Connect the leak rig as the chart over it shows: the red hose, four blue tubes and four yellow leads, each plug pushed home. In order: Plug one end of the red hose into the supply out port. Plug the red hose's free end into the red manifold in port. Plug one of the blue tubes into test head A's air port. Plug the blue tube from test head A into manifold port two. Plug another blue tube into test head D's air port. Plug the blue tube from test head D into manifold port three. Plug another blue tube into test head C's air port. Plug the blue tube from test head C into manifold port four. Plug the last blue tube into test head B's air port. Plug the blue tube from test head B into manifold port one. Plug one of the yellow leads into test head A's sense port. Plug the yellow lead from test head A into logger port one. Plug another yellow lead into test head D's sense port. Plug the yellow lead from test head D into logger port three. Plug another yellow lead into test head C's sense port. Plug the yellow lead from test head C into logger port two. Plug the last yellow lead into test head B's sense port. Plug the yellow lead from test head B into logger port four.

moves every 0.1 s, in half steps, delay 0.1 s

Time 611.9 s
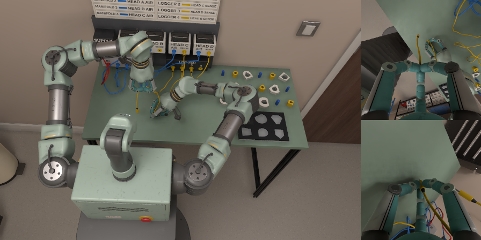C558 R481784437436575485423436505007t500491646i511506646m489506646e571712407 L473725428500600499503501600000t500507634i507495634m493495634e405681418

hold
hold
hold
hold
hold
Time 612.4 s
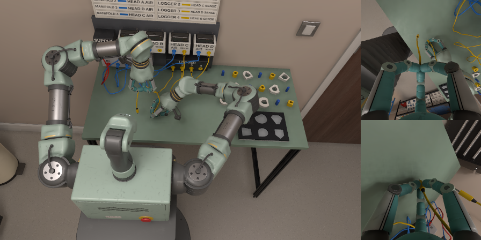C558 R481784437436575485423436505007t500491646i511506646m489506646e571712407 L473725428500600499503501600000t500507634i507495634m493495634e405681418

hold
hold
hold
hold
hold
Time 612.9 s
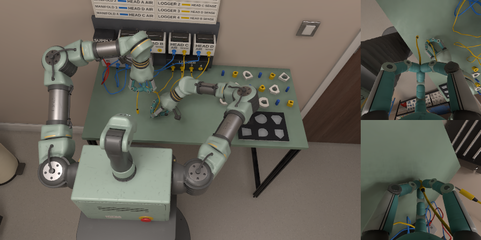C558 R481784437436575485423436505007t500491646i511506646m489506646e571712407 L473725428500600499503501600000t500507634i507495634m493495634e405681418

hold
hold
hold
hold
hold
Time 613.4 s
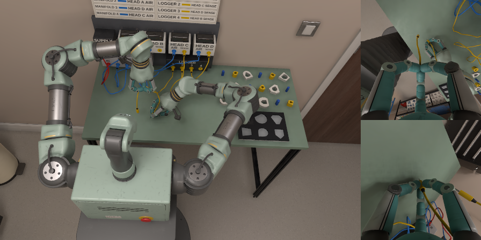C558 R481784437436575485423436505007t500491646i511506646m489506646e571712407 L473725428500600499503501600000t500507634i507495634m493495634e405681418

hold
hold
R501476506511494489500 L472500503501492490500
R503456514522488480500 L447502509500486478500
R502440520531482473500 L427504515499480470500
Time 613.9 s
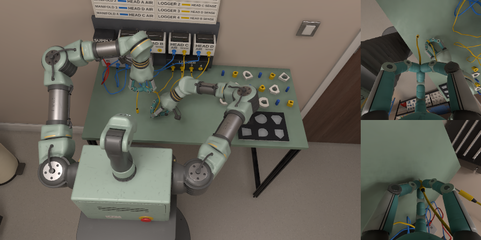C558 R481784437437576485422437504007t500491646i511506646m489506646e571711407 L472725428501600499502501600000t500507634i507495634m493495634e403682418

R502440520533480471500 L425506518497480468500
R504440522533480471500 L431506517495480468500
R508442521533480471500i487494493m514494492 L439506516495480468500e408574485
R508442521533480473500 L443506516493480469500
R508442519533480473500 L445506516493482471500
